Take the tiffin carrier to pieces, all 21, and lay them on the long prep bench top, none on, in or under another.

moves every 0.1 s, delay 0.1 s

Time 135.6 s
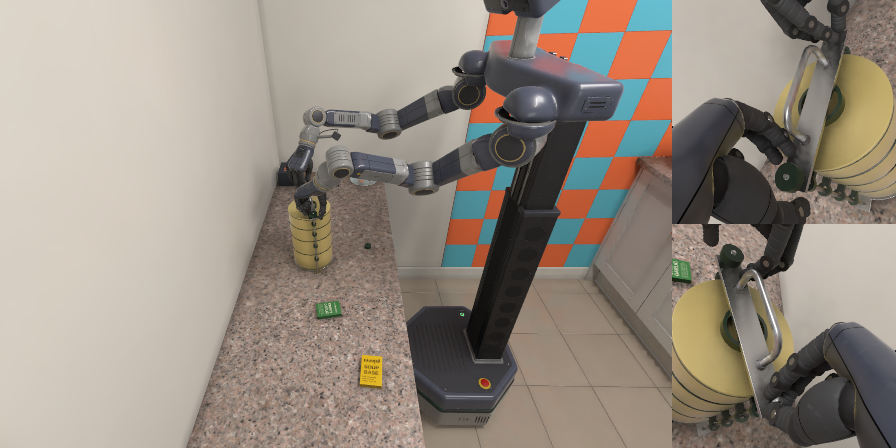C536 R468654518501600499450500413000t515538624i523550625m506550625r490540566l479539559e546621573 L478654477500600500582500443038t515480625i523427626m506427626r490460566l479461559e562632486

Rt500504499
Rt500504498i500499499r500500497l500500497
Rt501506498i499498499m500498499r500500497 Lt500494500i500505500m500505500
Rr500500497l500500498 Li500506500m500506500
Ri499497499r500500497l500501498 Lt500494500i500506500m500506500
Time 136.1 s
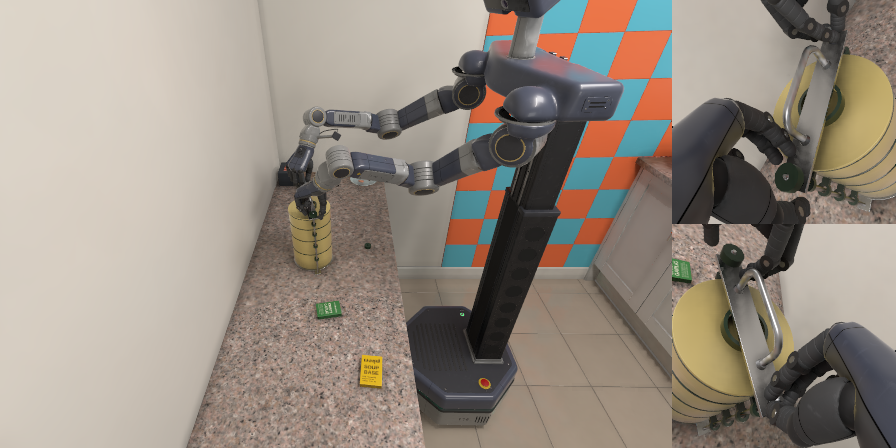C536 R468654518501600500450500413000t515539623i523550625m506549624r490540562l479540556e546621573 L478654477500600500582500443033t515477625i523430626m506429626r490460566l479461559e562632486

Rt500506498r500500497l501501498 Lt500494500i500506500m500506500
R501499499t501508498m500498500l500501498 Lt500494500i500506500m500506500
Rt500505498i500498499m500499500r500501498l500501498 Lt500494500i500506500m500506500
Rt501506498l500501498 Lt500500499i500507499m500501499
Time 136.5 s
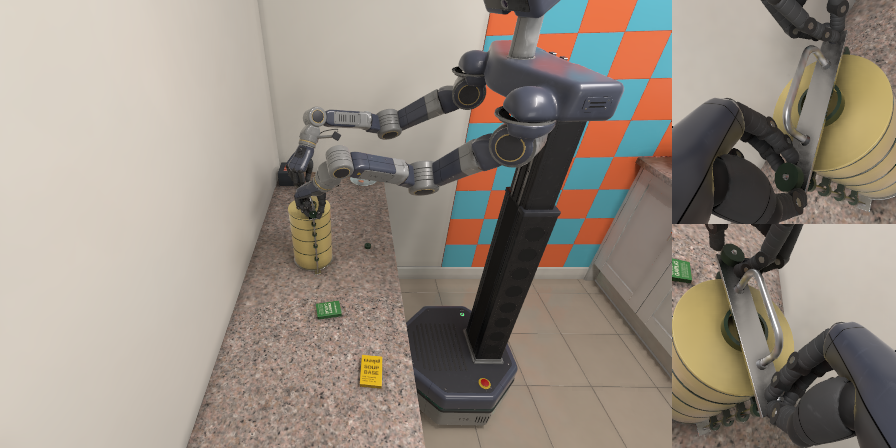C536 R468654518501600499450500413000t515540623i523550625m506547624r490540559l479541553e546621573 L478654477500600500582500443020t515472625i523437626m506436626r490460566l479461559e562632486

Rt501507497i499497499m500499499r500501498 Lt501488496i499506498m500506497r500500499
Rt501508497r500501499l500501499 Lt502477492i498510496m499510495r500500497l500500498
Ri499497499 Lt502472490i498511495m499512495l501500497
Rr499501499 L501499499500499500500t501478493i499509497m500509496r500500497
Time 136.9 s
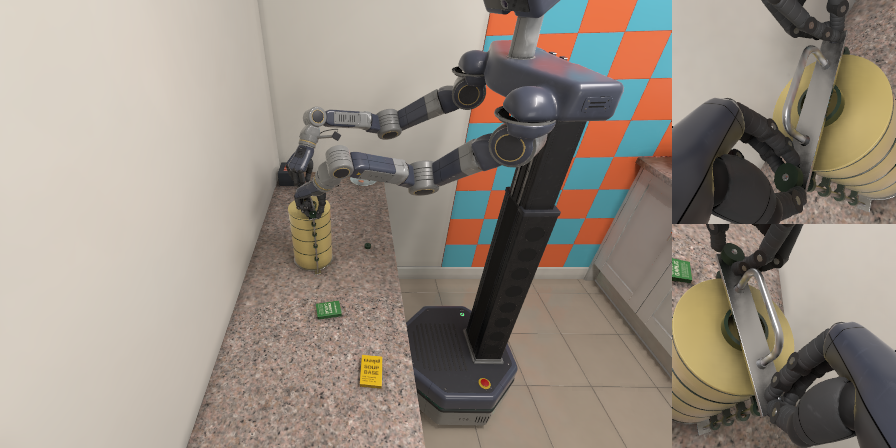C536 R468654518501600499450500413000t515540623i523549625m506547623r490541557l478542551e546621573 L478654477500600500582500443017t516470624i523439625m506437625r490460564l479461557e562632486

Rm500499500r499501499 L501499498500494500500m500510496r500500497l501499497
Rr499501499 L501499498500488500500t501480493r500500497
L501499499500485500500i498510497r500500497l500500498
Rt501508498r500501500 L501499499500485500500r500500497l500500498
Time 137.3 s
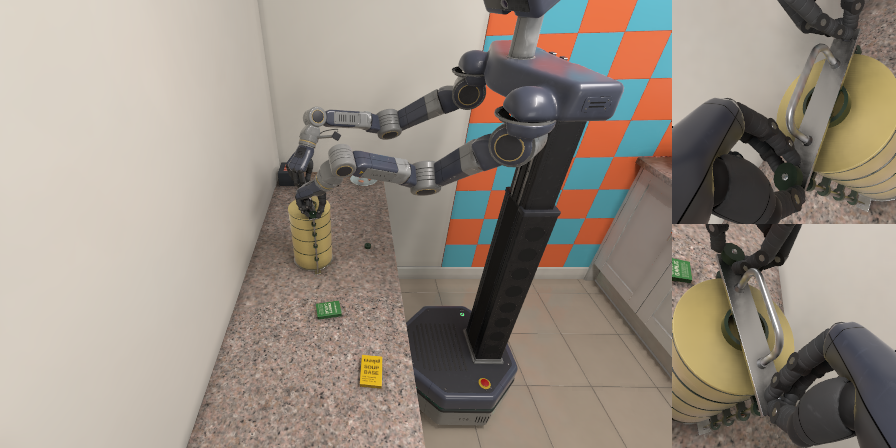C536 R468654518501600499450500413000t515540623i523549624m506546623r490542556l478542551e546621573 L478654477500600500590500456016t514469624i524439625m506436625r490460561l479460554e565633488

L500499498500485500500
Ri499497499 L500499497500485500500t505477492m500512495r500499497l500499498
Ri499496499 L501499497500485500500t507474491i498510496m499514494
Rt501507497m500499499 L501499497500484500500t508472489i498511496m499516493
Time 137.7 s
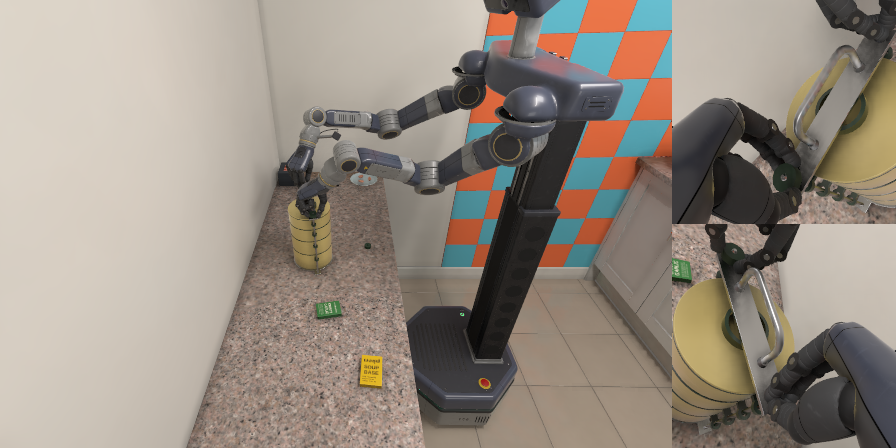C536 R468654518501600499450500413000t515542623i523548624m506546623r490543556l478542551e546621573 L478654478500600501597500477016t511469624i524441625m507436625r490459557l479459552e569634490

L501499497499484500500t509472489r500499499l500499499
Rt501507498m500498500 L501499497499484500500t511472489
Rm500498500 L501499496500484500500t512472489i498509496r500499499e505497507
Rt501505499m500499500 L502498496500485500500e503496507
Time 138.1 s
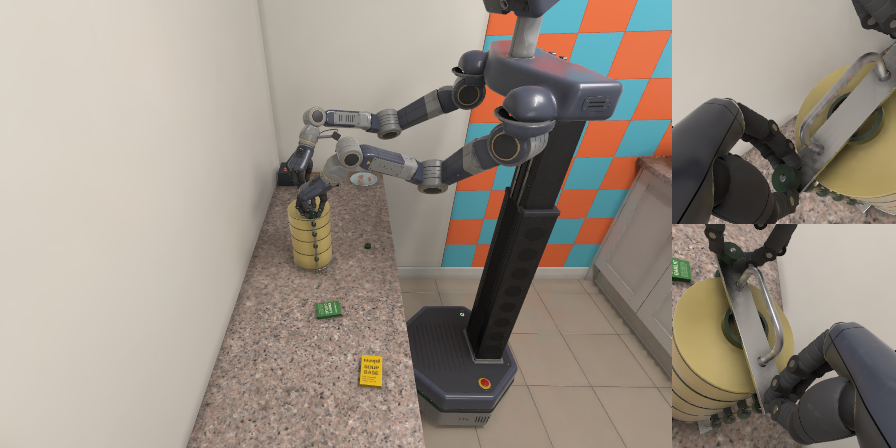C536 R468654518501600499450500413000t515543623i522547624m506546624r490543556l478542551e546621573 L477654478500600500600500500015t509469624i524442624m508436626r490458557l478458551e572634493

Rt500504499i500499500 L502498496500491500500t514472489r499499499e501498504
hold
Rt501506498i500497499m500498499
L501499497500499500500
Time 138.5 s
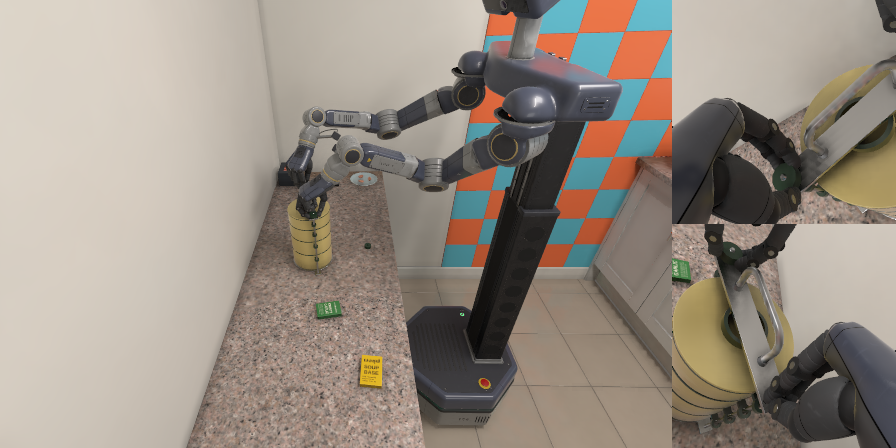C536 R467654518501600499450500413000t515543623i523547625m506546624r490543556l478542551e546621573 L477654477500600500600500508015t513469624i524441625m507436626r490458556l478458551e573634494

Rt501507498m499497499 L501499498
Rt501508497i499497499
Lt503480493i498510497m499510496r500499499
Rm500497499 Lt501481494
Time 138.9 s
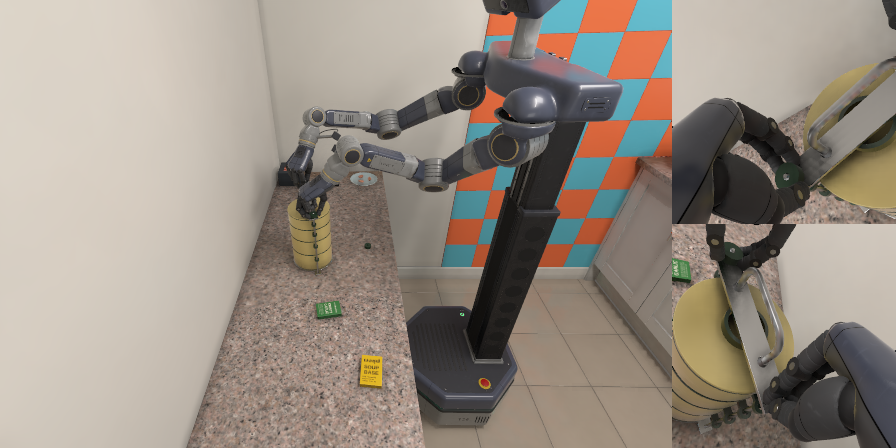C536 R468654518501600500450500413000t515543623i523546624m505545624r490543556l478542551e546621573 L477654477500600500600500509015t520469624i524439625m506438625r490457556l478458551e573633494

L502499500r500499500
Ri499497499 L503499500t500481494
Rt501508497 Lt500479492i498511496m500510495
Lt500477491i498513495m500512494
Lt501474490i498514495m500513494
Lt501473489m499514493
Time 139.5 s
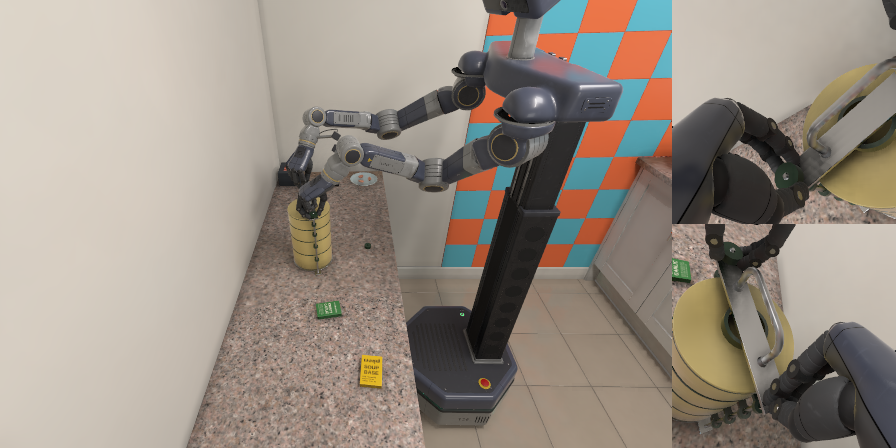C536 R468654518501600500450500413000t515543623i523546624m506545624r490543556l478542551e546621573 L477654477500600500600500509015t519468624i524438625m506437625r490457556l478458551e573634494

L502499500500495500500t500476491m499513494
L502499500500486500500t499478492i497512496
L502499500500481500500t499479492m500512495
L502498500500479500500i498511496m500512495
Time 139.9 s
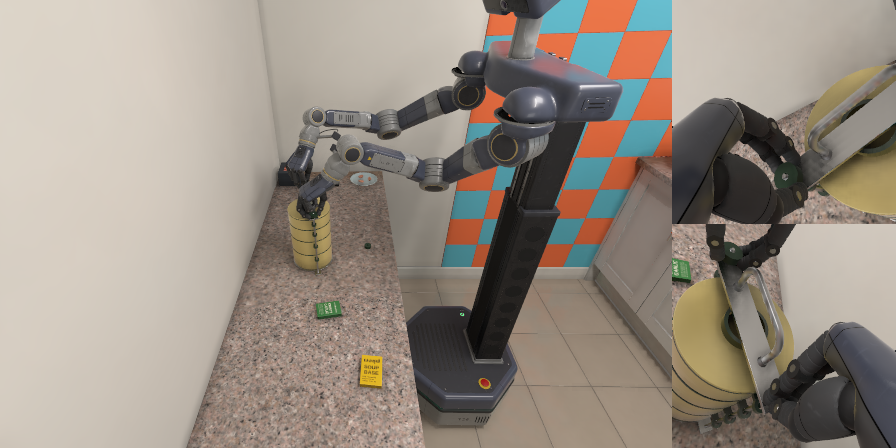C536 R468654518501600499450500413000t515543623i523546624m506545624r490543556l478542551e546621573 L477654477500600500597500523015t517468624i523439625m506437625r490457556l478458551e574633495

L502498499500478500500t501480493m500512495
L503499499500478500500t501481493
L503499499500479500500i498510497
L502499500500479500500
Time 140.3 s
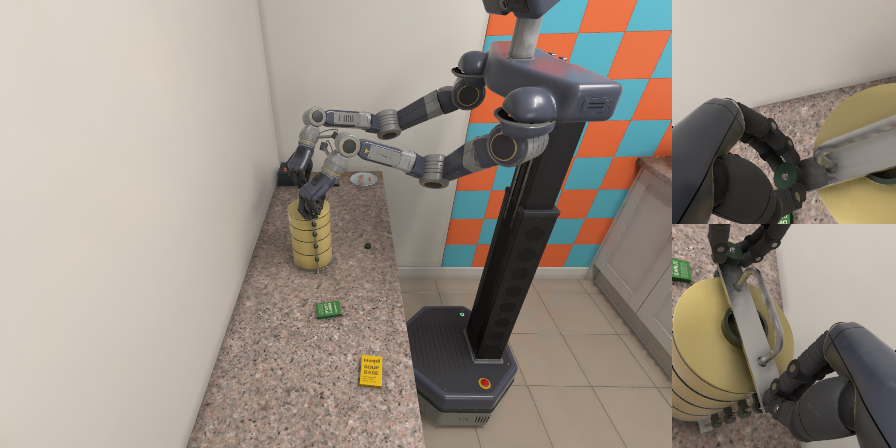C536 R468654518501600499450500413000t515543623i523546624m506545624r490543556l478542551e546621573 L477654477500600500585500553015t516468624i524439625m506436625r490457556l478458551e574631497

Rt501505498i499499499m500499499 L502499500500478499500t501481494e491487505
Rt501506498i499498499m500498499 L503499499500478499500
Rt501507498 L503499499500479500500
Rt502509497i500498499 L502499500500479500500
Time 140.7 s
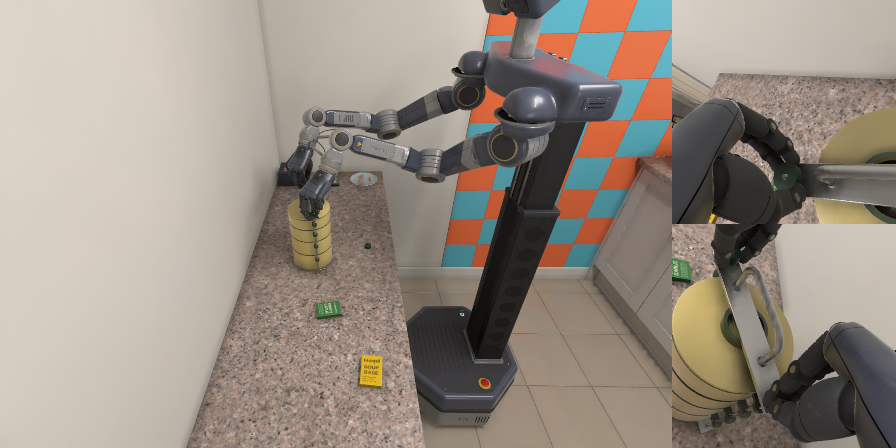C536 R468654518501600499450500413000t514543623i522545624m506545624r490543556l478542551e546621573 L478654477500600500563500577016t516468624i523439625m506436625r490457556l478458551e570626498

Rm500497498 L502499500500478500500
L503499500500478500500
L503499500500484499500
L502499500500492499500
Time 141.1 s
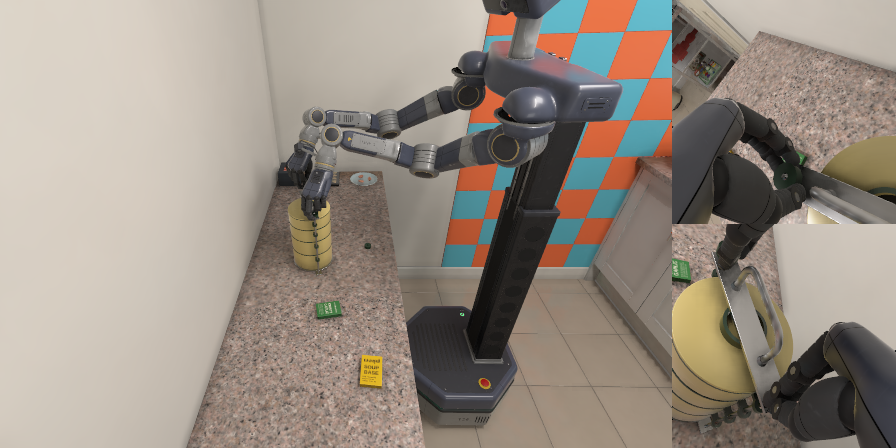C536 R467654518501600499450500413000t515543623i523544623m506545624r490543556l478542551e546621573 L478654477500600500536501593016t516468624i523439625m506436626r490457556l478458551e565621498

Rm499497499
hold
hold
Lt500491497i499505498m500506497
Lt499500500i500501500m500501500
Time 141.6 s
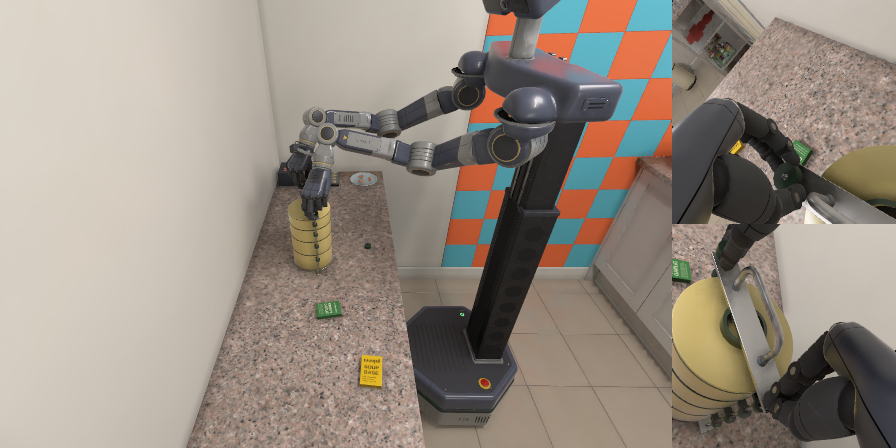C536 R468654518501600499450500413000t515543623i523544623m506545624r490543556l478542551e546621573 L478654477500600499532501595017t515469624i523438625m506435626r490457556l478458551e564621498

Lt500502500i500499500m500499500
Lt500503500i500497500m500498500
Lt500503500i500496500m500497500
Lt500507500i500492500m500493500r500501502l500501501
Lt500508500i500491500m500491499r500502506l501503503
